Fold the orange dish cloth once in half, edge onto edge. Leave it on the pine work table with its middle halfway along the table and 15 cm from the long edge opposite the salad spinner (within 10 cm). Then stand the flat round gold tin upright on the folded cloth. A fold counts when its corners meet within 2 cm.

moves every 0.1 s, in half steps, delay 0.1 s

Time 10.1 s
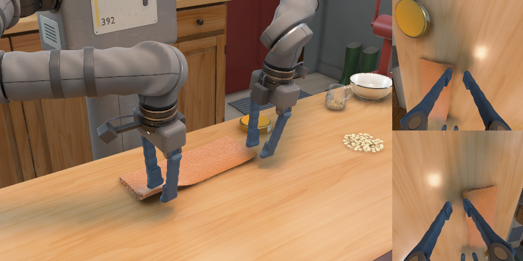C527 R478622436500599513441490580035e396560423 L533624481489599505554510416032e566517542

R405420496492500494540 L508456626494520491540
R391430498492500494540 L506472637495520489540
R382442497492500494540 L505486641495520489540
R379452495493500495540 L505500641495520489540
R386462495493500495540 L506512627497518490540
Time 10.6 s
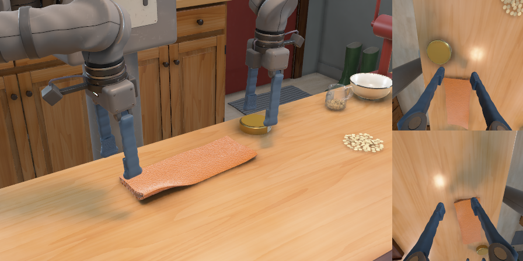C527 R456609435506600507440498580091e372552426 L535619509497600500542501409075e572507565

R400472495495500497533 L505522607499514492540
R434482497 L505520570501510496527
hold
R488498499 L501506513
hold
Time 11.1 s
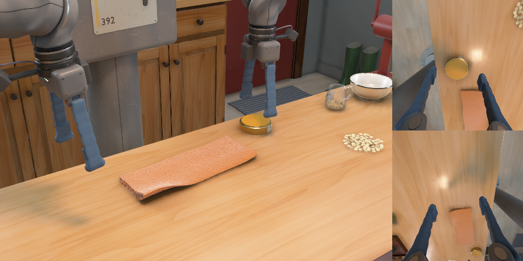C527 R445606435507600505440500580112e357550432 L536622520500600499537500407110e575508576

hold
R500500500
hold
hold
L498540499e503516472
L498574499e497518442
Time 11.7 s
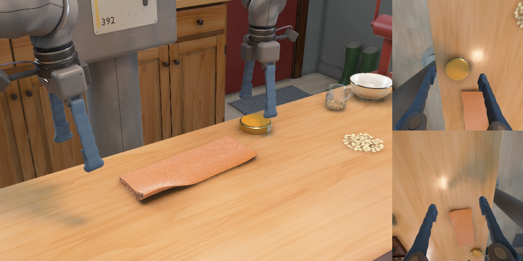C527 R445606435507600505440500580112e357550432 L536625520500600500537500407112e575508574

L498580499e498522440
L500558497
hold
hold
L500504500
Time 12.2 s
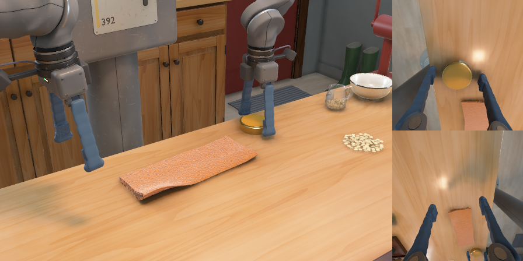C527 R445606435507600505440500580112e357550432 L536634520500600500537500407112e575512566

L500502500500500500460
L500500500502500501460
L500500500500500500460
hold
hold
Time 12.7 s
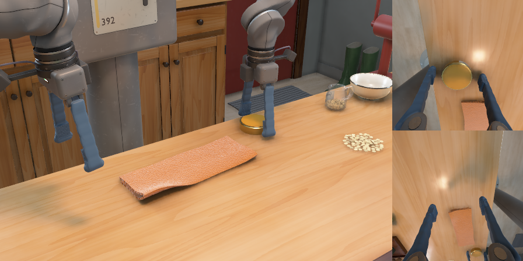C527 R445606435507600505440500580112e357550432 L536635520500600500537501407097e575512566

L500500500500500500474
hold
hold
hold
L500500500500500500490
hold
